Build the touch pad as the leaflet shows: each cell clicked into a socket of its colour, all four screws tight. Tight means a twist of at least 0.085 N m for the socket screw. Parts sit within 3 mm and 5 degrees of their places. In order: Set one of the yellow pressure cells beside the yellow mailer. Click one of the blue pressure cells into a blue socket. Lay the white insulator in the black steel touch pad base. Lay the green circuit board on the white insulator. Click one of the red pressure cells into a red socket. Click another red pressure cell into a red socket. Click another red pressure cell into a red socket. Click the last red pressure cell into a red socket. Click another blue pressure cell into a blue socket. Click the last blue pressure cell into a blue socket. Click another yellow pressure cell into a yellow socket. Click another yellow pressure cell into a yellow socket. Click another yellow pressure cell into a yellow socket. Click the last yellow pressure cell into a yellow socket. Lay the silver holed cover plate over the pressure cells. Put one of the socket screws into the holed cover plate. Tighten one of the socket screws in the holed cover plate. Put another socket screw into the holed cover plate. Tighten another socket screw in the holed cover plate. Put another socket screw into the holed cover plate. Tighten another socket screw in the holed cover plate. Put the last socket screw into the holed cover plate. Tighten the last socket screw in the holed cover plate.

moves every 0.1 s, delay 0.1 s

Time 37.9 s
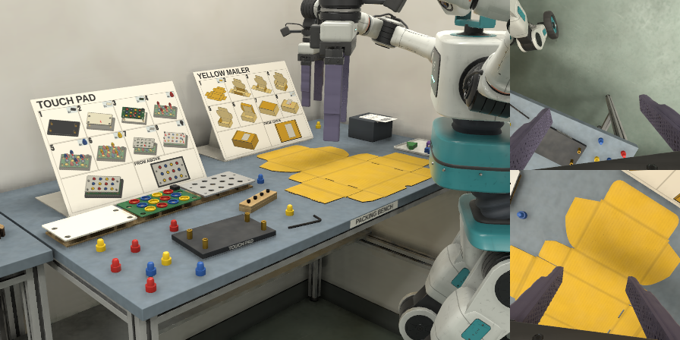C518 R542585679500600500543500590092e603537716 L534558485500600501477501403128e603509467

R496507546501504501496
R497508545501504501500e513502507
R499507545501505500496
R503506543501505501500
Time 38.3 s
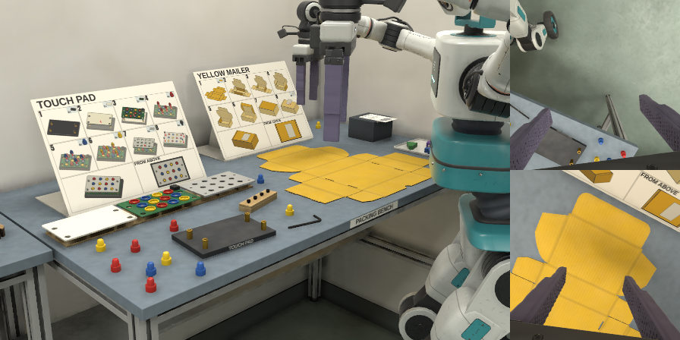C518 R540589699500600499548501588083e610539719 L534558485500600501477501403128e603509467

R508507542501504501497
R512507543501505501500
R515506543502506501497
R518506542502505501500
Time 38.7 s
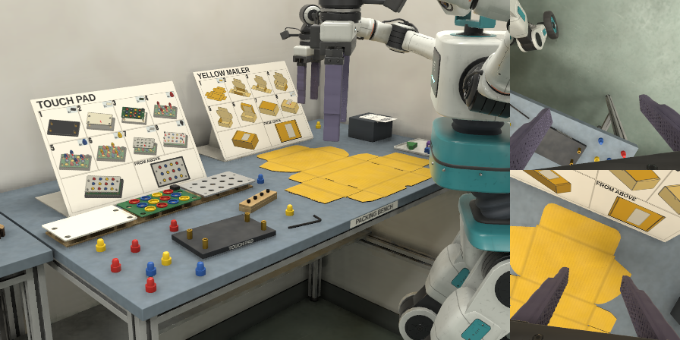C518 R543591718499600500555501584076e616541722 L534558485500600501477501403128e603509467

R520507541502505502500
R522507541502506502500
R522505541502506501495
R521505540501505501500
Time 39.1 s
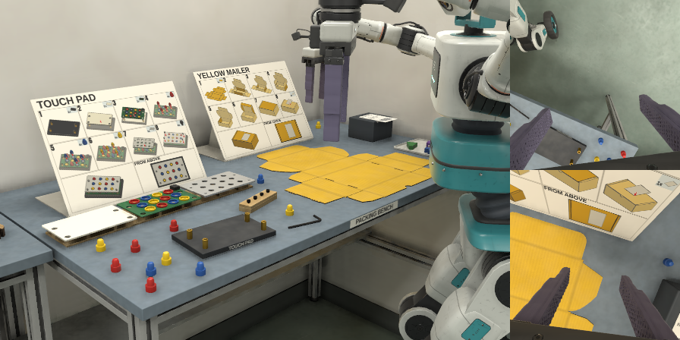C518 R553595739496600503563500578068e628544726 L534558485500600501477501403128e603509467

R521506540501505501497
R522507541502506501500
R523507541502506502500
R524507541502506502500
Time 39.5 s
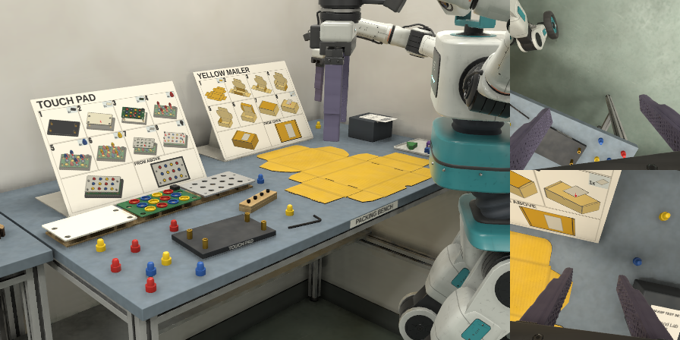C518 R563597756495600505569500573065e635546727 L534558485500600501477501403128e603509467

R524507540502505501496
R520506536502505501500
R516505531501504501500
R511503522501503501500e500497500
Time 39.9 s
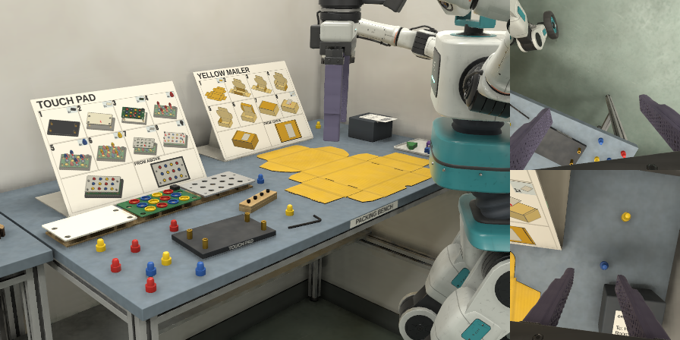C518 R573600773493600507574500567061e638547727 L534558485500600501477501403128e603509467

R506502513
R503501505501501500500
hold
hold
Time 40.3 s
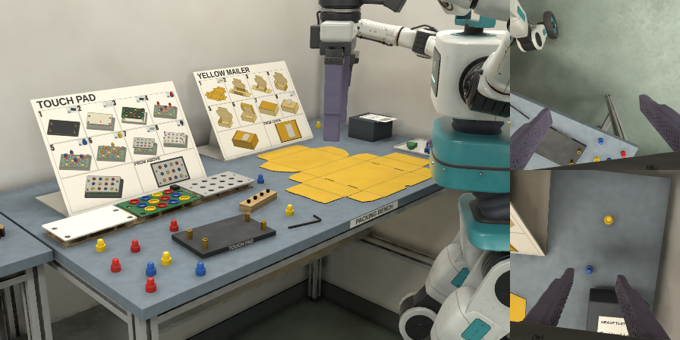C518 R575601778493599508576501565061e638546727 L534558485500600501477501403128e603509467

R497503504502500501503
R494507509503500503494
R490515516506500505500
R486521522509500507489
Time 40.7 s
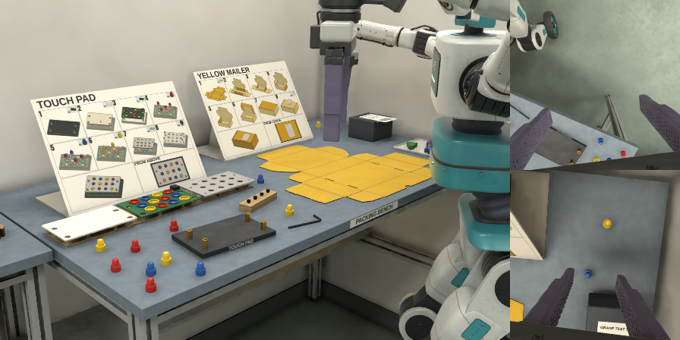C518 R573603781490599511576500565061e638547727 L534558485500600501477501403128e603509467

R482526527511500509500
R480528530512500511496
R481526529512500511500
R485522526510500509500
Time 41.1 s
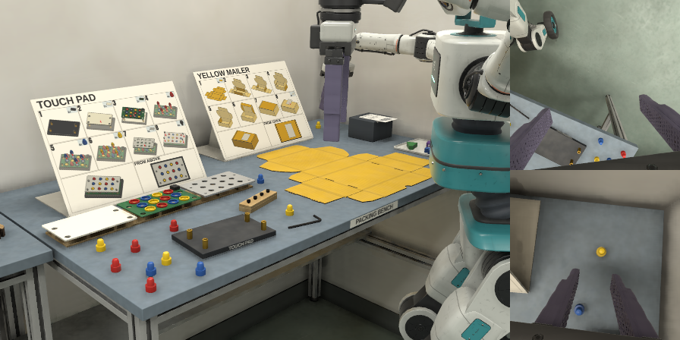C518 R565615792477594527576500565046e639551727 L534558485500600501477501403128e603509467

R489515519507500506500
R493509512505500504500
R497503505503500503500
R500501501
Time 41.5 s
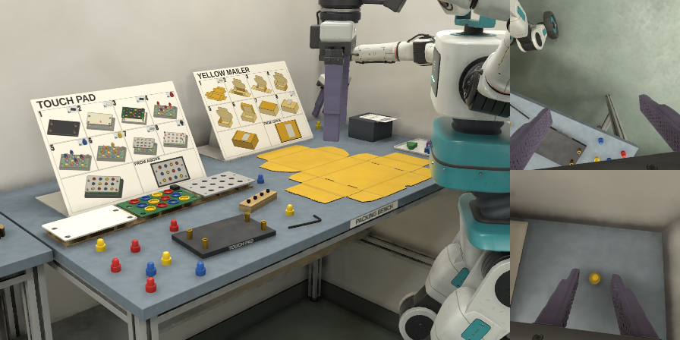C518 R561621800470588535576500565046e639552727 L534558485500600501477501403128e603509467

hold
hold
hold
R500501501
R500503501500500500497
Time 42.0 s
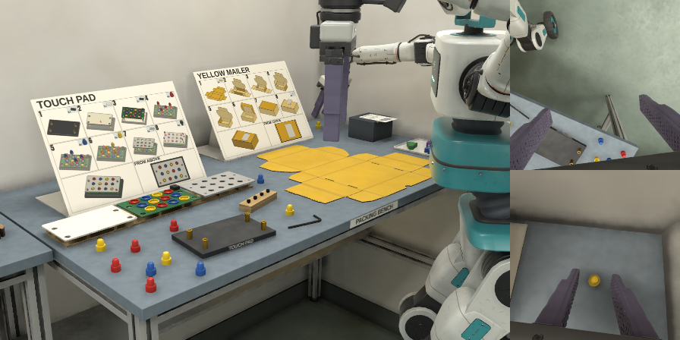C518 R561621800469588536576500565046e639552727 L534558485500600501477501403128e603509467

R499504500500500500507
R499505500
R499506500500500500505
R499506500
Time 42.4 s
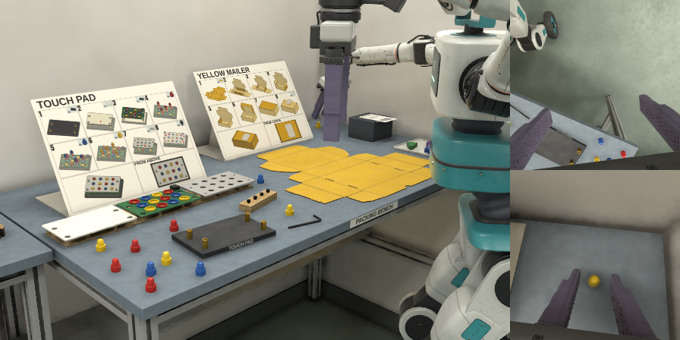C518 R561623800469588536576500565043e638553727 L534558485500600501477501403128e603509467

R500506500
R500505500
R500505501500500500505
R499506501
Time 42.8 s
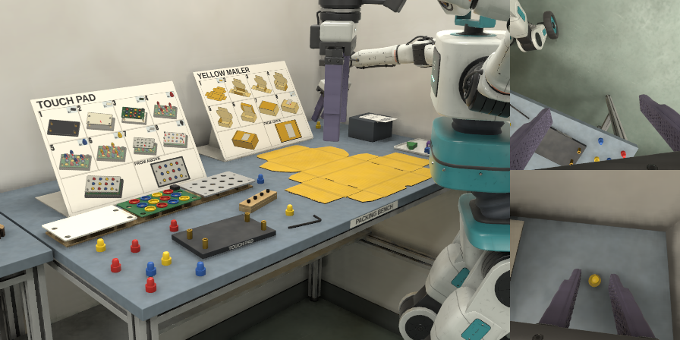C518 R561625800469588536576500565038e637554727 L534558485500600501477501403128e603509467

R499506501
R500505500
R500505500
R500505501
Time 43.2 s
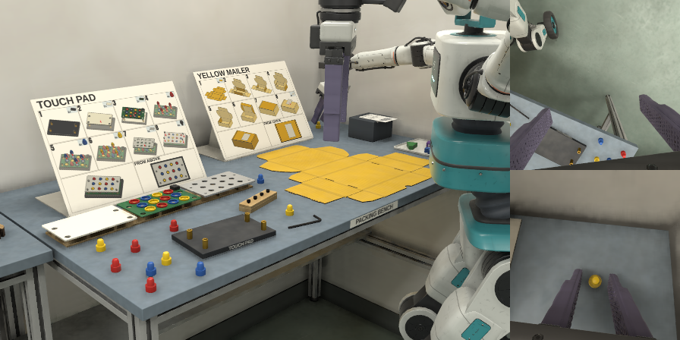C518 R561628800469588536576500565038e637554727 L534558485500600501477501403128e603509467

R499505501500500499503
R499506501
R500505501
R500504501
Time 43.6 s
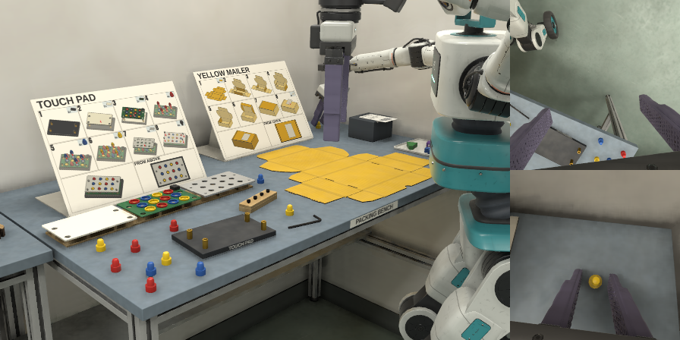C518 R560630801470588536576499565038e635555727 L534558485500600501477501403128e603509467

R500502501500500500503
R500500500500500500496
hold
hold
R500500500500500500506
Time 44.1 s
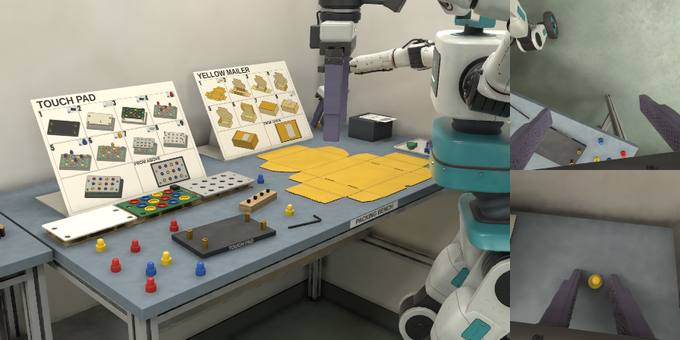C518 R560631801470588536576499565041e635555727 L534558485500600501477501403128e603509467

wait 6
R500500500500500500494
hold
hold
hold
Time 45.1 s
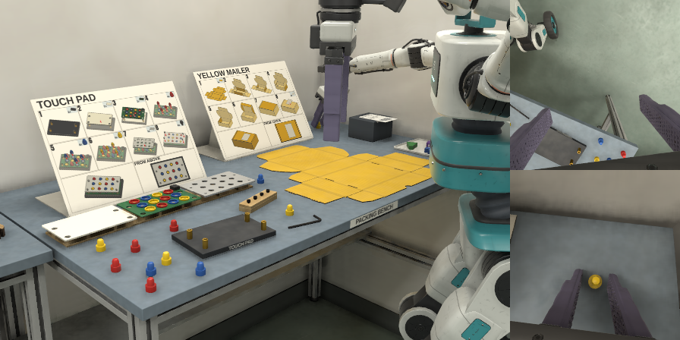C518 R560631801470588536576499565032e635555727 L534558485500600501477501403128e603509467

R500500500500500500494
hold
R500500500500500500494
hold
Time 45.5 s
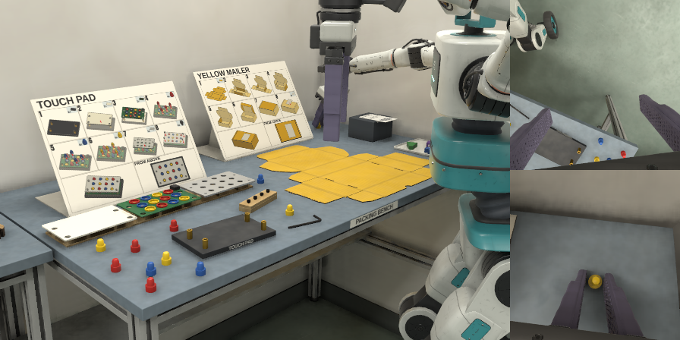C518 R560631801470588536576499565020e635555727 L534558485500600501477501403128e603509467

R500500500500500500494
hold
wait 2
R500495500499500500494
R501489499
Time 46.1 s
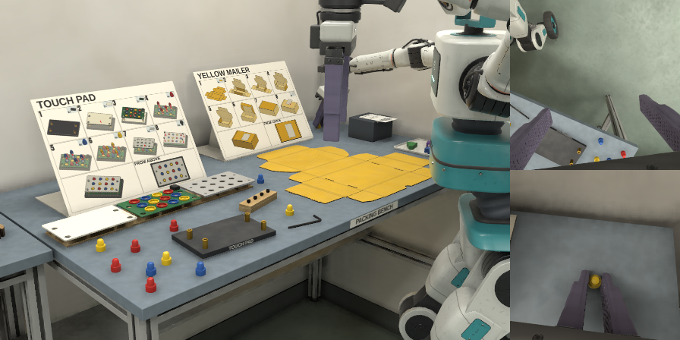C518 R560631801470588536576499565018e635555727 L534558485500600501477501403128e603509467

R503479496
R505472492499500499500
R508469484496499496500
R513470476493497494500
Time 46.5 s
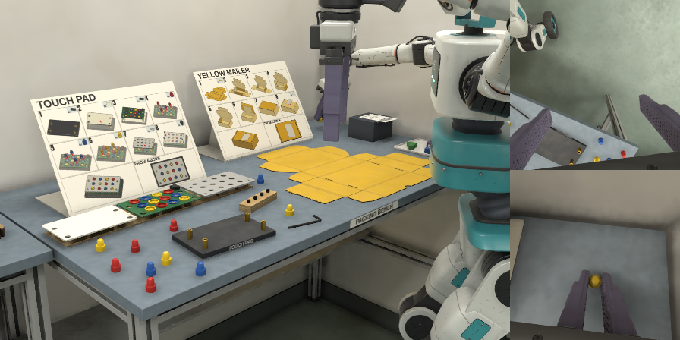C518 R562621798471589534576500565018e640552727 L534558485500600501477501403128e603509467

R516473469491496492500
R517476464489496491500
R515480462489496490500
R509484461491495492500
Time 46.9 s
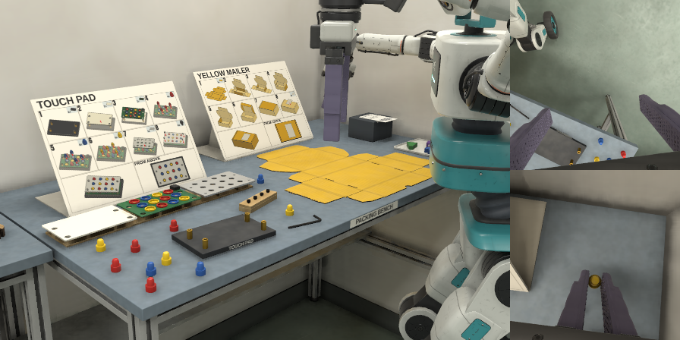C518 R569609784480596521572500569018e643549728 L534558485500600501477501403128e603509467

R499490460494494495500
R489494459497494497500
R481498458498494499500
R477501458499494500500
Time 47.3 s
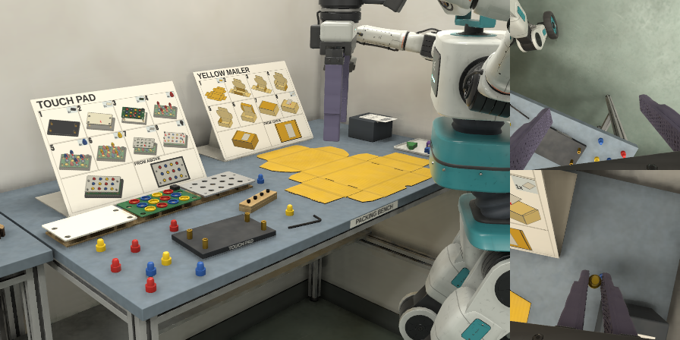C518 R567605767485598513566500575018e644549728 L534558485500600501477501403128e603509467

R478502458500494501500e494497499
R478502458500493501500
R478501459500493501500
R478502460500494501500
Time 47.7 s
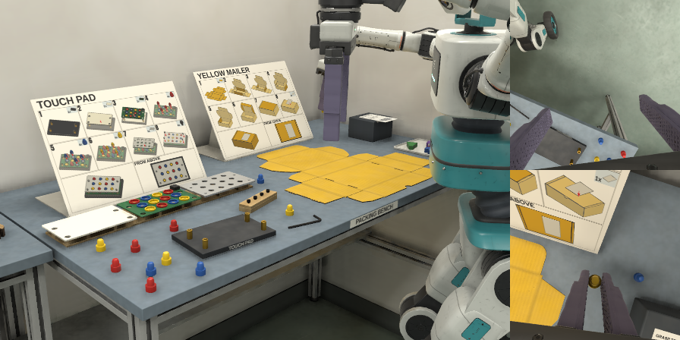C518 R557605749483598512558500581018e641548728 L534558485500600501477501403128e603509467

R477502460500494501500
R476502459500493501500e482497499 Le500500501
R476502460500493501500
R477501461500494502500
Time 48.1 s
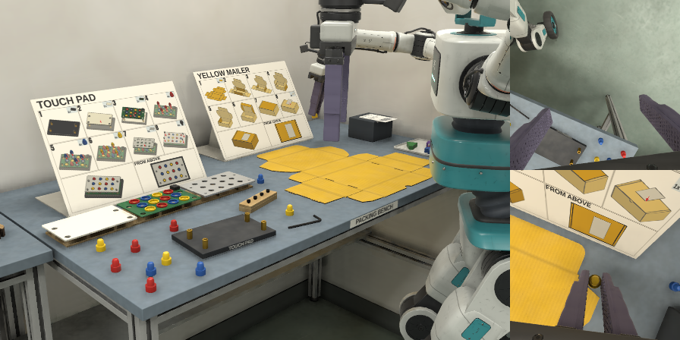C518 R548606733481598511551500586018e635548727 L534558485500600501477501403128e604509467

R479502460500494502500
R482502462500494502500
R490501477500496501500
hold
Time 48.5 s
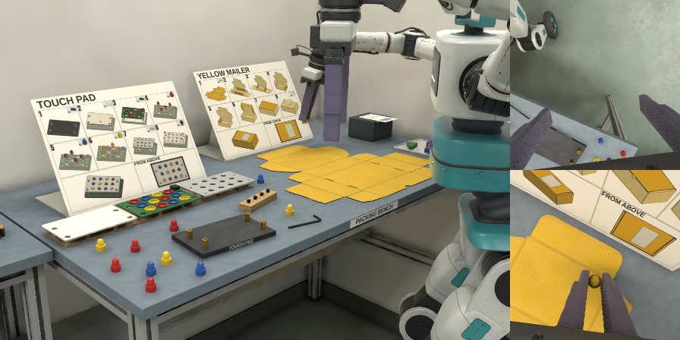C518 R538607714477597510542501591018e626547726 L534558485500600501477501403128e604509467

R500500499
hold
R500501497
R497501481501497501500
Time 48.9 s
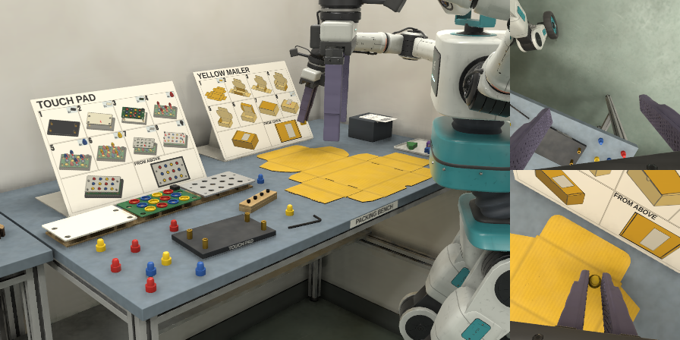C518 R538607714477597509542501591018e625547726 L534558485500600501477501403128e604509467

R495502463501494502500e490496497
R495502454501493502500
R496502452500493503500
R497503452500493503500
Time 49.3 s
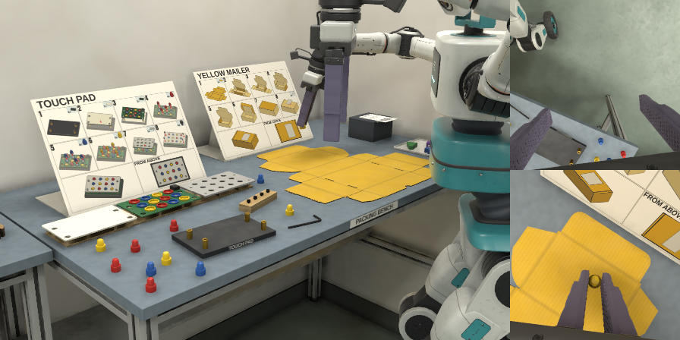C518 R536608698474596509534501594018e620547724 L534558485500600501477501403128e604509467

R497504453500493503500
R497503454500492503500
R498503454500492503500
R498504454500493503500
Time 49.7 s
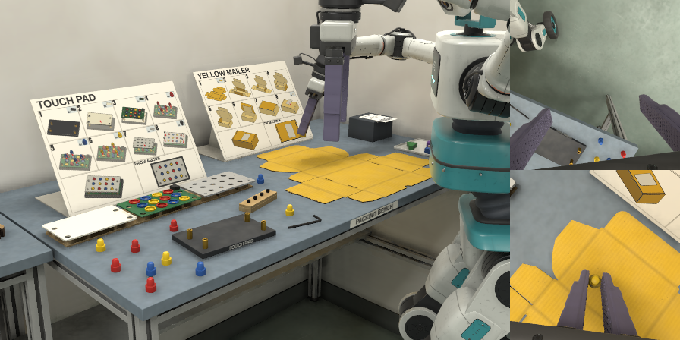C518 R535609680469595507525501597018e614547722 L534558485500600501477501403128e604509467

R497506454500493503500e475500488
R498505453500493503500
R499504453500493503500
R500504453500492503500
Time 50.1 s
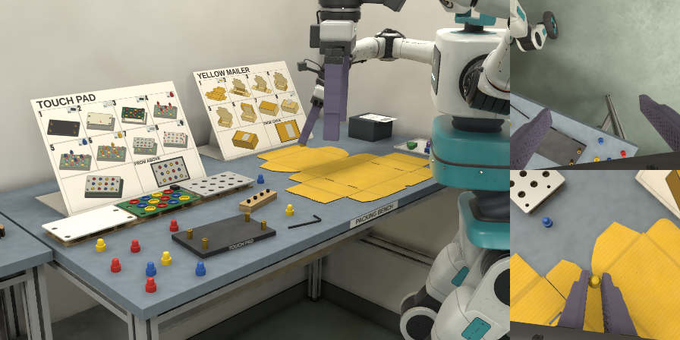C518 R534612657464593504513501599018e599548714 L534558485500600501477501403128e604509467

R499502454500492503500e474499480
R499503454500493503500
R499504454500493503500
R499503454500493503500
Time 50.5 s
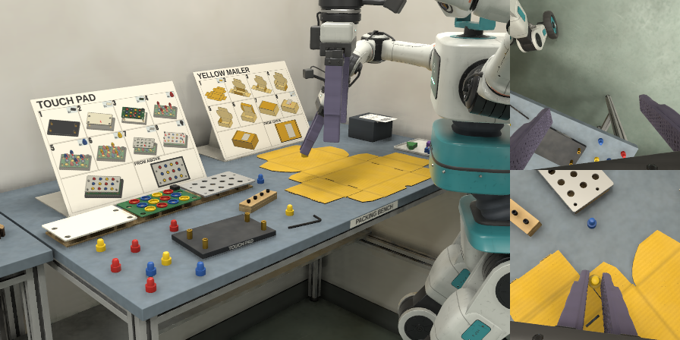C518 R533613636459591500502501600018e587548704 L534558485500600501477501403128e604510468

R500504454500493503500
R500503453500493503500
R499505454500493503500
R497510458500494503500
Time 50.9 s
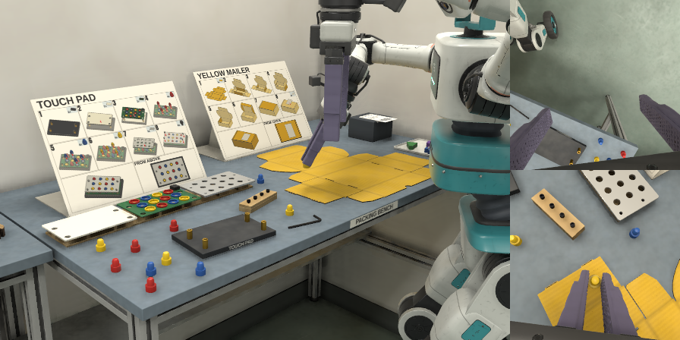C518 R533615616455589496491500600018e576549689 L534558485500600501477501403128e603510468

R495516462500495502500
R493520469499497501500
R493522476
R494517484499499501500
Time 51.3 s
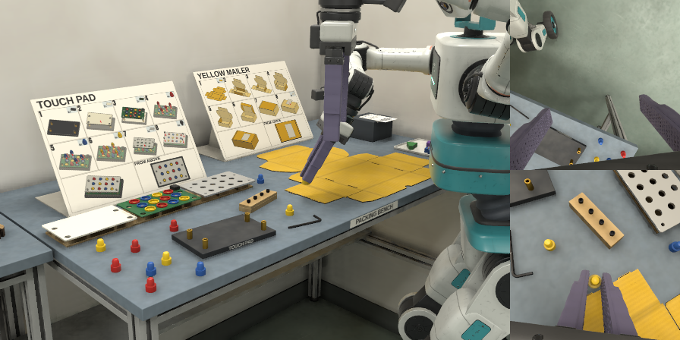C518 R530622600454589494486500599018e570554677 L534558485500600501477501403128e603510468

R495510491500499501500
R498505496
hold
hold
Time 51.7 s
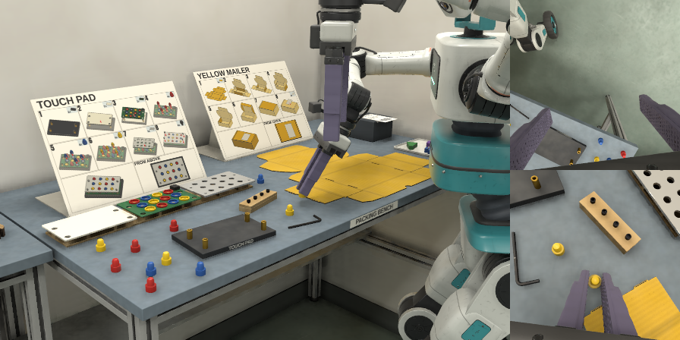C518 R529626597453588493485500599018e569556675 L534558485500600501477501403128e603510468

hold
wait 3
R500502500
R500503500
R500503499
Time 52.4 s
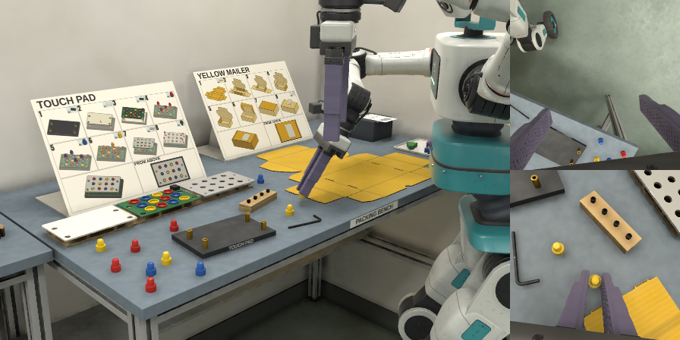C518 R529627597453588493485500599018e569556675 L534558485500600501477501403128e603510468

R500502499
R500502500
R500503500
R500503501
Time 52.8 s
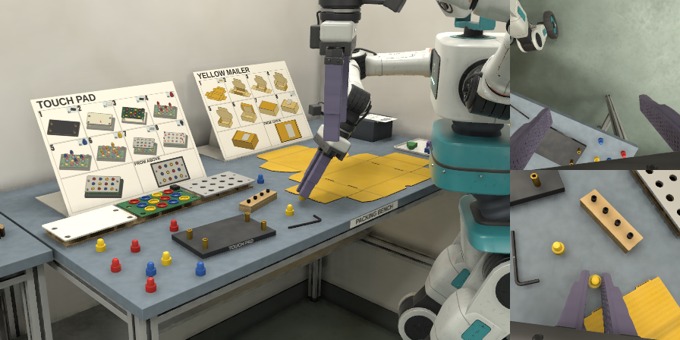C518 R529628596453588493485500599018e569557674 L534558485500600501477501403128e603510468

R500503500
R500503500
R500502500
R500502500
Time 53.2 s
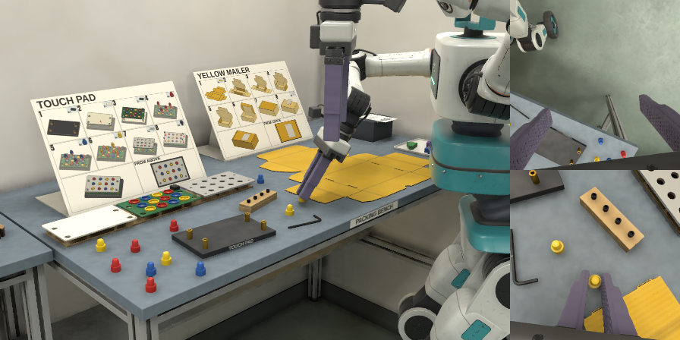C518 R529629596453588493485500599018e569558674 L534558485500600501477501403128e603510468

R500503500
R500503500
R500502500
R500502500
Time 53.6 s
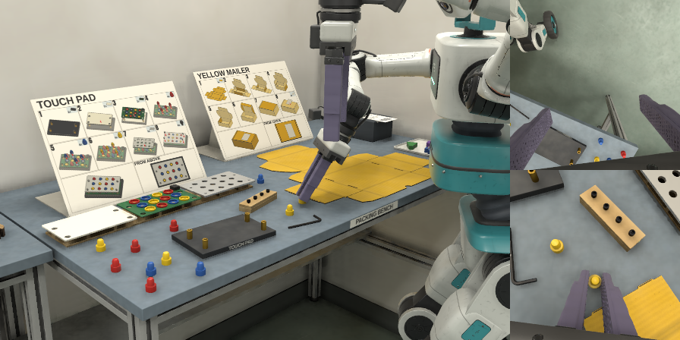C518 R529630597453588493485500599018e569558674 L534558485500600501477501403128e603510468

R500502500
R500503500
R500503500
R500500500
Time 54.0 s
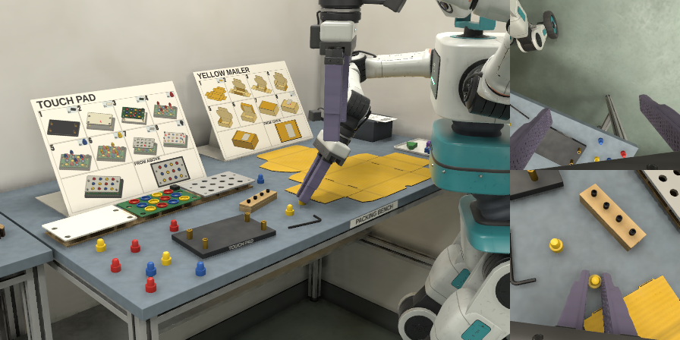C518 R529631597453588493485500599018e569559674 L534558485500600501477501403128e603510468

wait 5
R500500500500500500518
hold
hold
hold
hold
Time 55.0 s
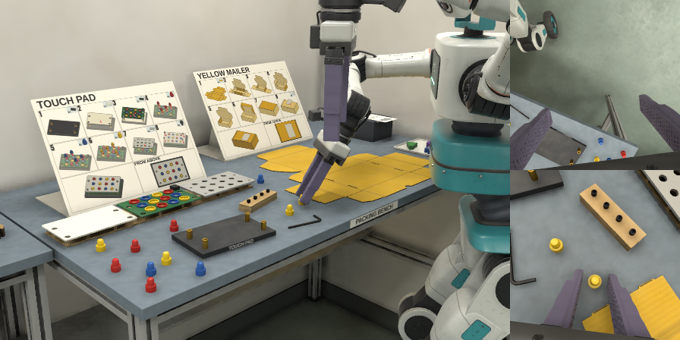C518 R529631597453588493485500599036e569558674 L534558485500600501477501403128e603510468

hold
R500495500
R501489501
R502480503
R503474507500501499500
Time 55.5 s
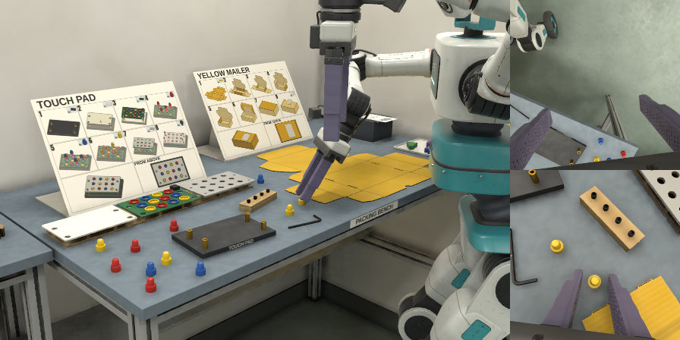C518 R529629597453588493485500599036e569557675 L534558485500600501477501403128e603510468

R504474516500502498500
R503479526501502497500
R501485535500503497500
R501491541500504496500
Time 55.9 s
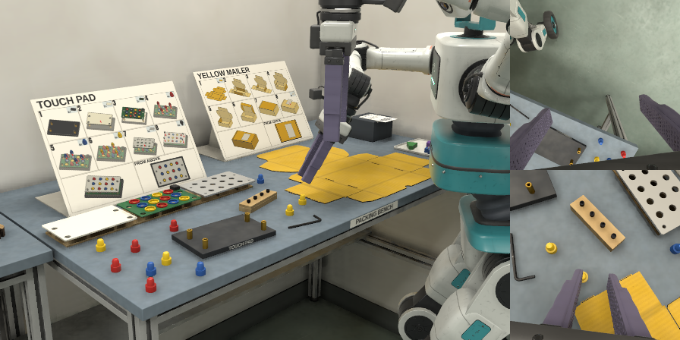C518 R530617605456589494487500599036e573550685 L534558485500600501477501403128e603510468

R502494544500504495500
R502495546500505495500
R501495546500505495500
R501495545500504495500
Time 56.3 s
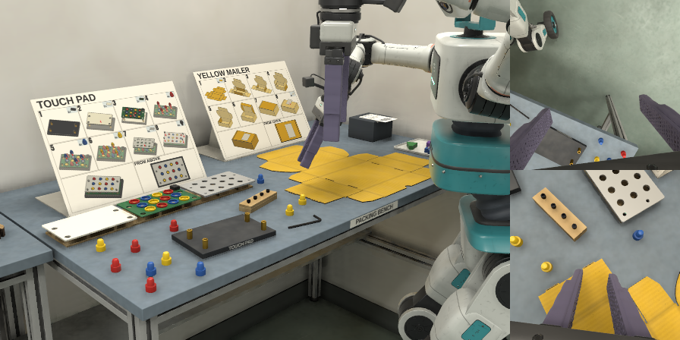C518 R531615623461592496493501600036e580549696 L534558485500600501477501403128e603510468

R501495545501504495500
R502496546501505496500
R502496547500505496500
R502497547500505495500
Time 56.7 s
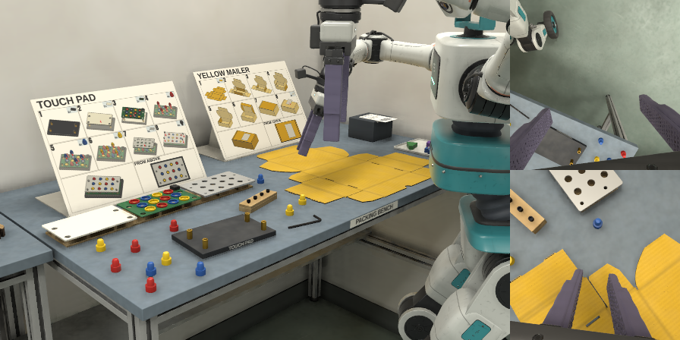C518 R532612645467595499501501600036e595548711 L534558485500600501477501403128e603510468

R501496546500505495500
R501495546501505495500
R501495547501504495500
R500495547500504496500
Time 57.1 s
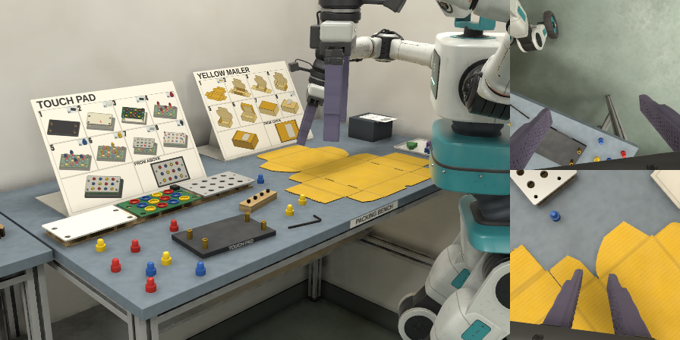C518 R533610666475597501508501600036e605547718 L534558485500600501477501403128e603510468

R500495547500505496500
R499494546501505495500
R500494546501505495500
R501493546500504496500e512495505
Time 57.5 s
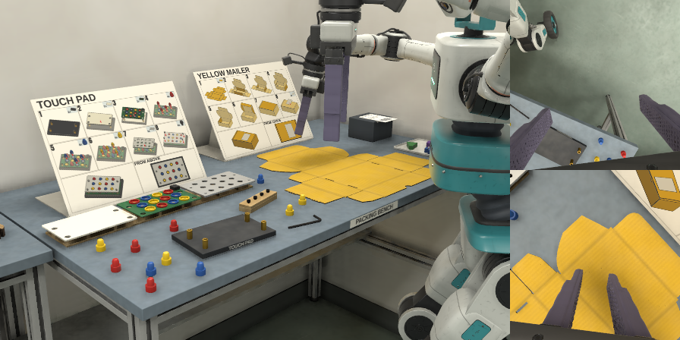C518 R533608686482598502515501599036e611547721 L534558485500600501477501403128e604510468

R506494545500504496500
R510496542500505496500
R514498542500505497500
R517499542500505498500
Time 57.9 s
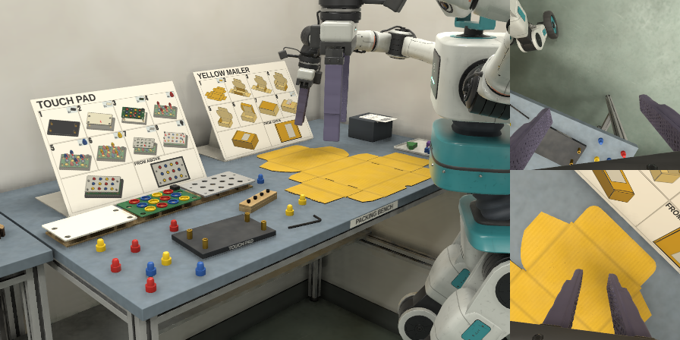C518 R535606703487599502520501598036e615546722 L534558485500600501477501403128e604510468

R519500542500505497500
R519500541500504497500
R520500542500504497500
R521500543500505497500
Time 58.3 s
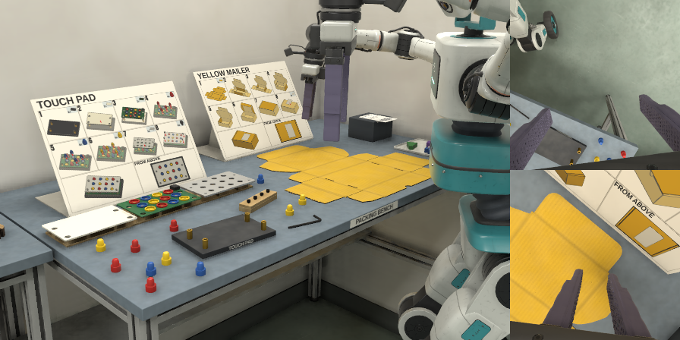C518 R544605724492600502528501596036e625547725 L534558485500600501477501403128e603510468

R521500542500505498500
R521500541500504498500
R522500541500504497500
R521499539500505497500
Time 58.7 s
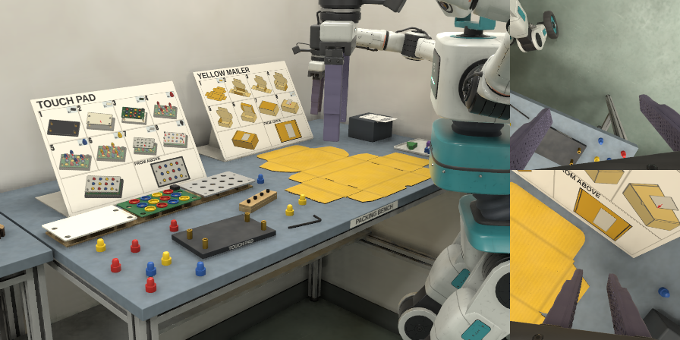C518 R554605742495600501534500594036e630548726 L534558485500600501477501403128e603510468

R515499527500504498500e503496500
R506500511
hold
hold
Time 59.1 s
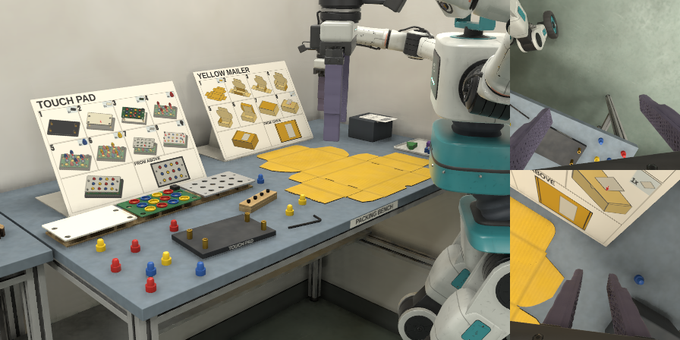C518 R559605752498600501538500592036e631547726 L534558485500600501477501403128e603510468

R500500500
hold
hold
R500500501500502500500
R501501503500504500500
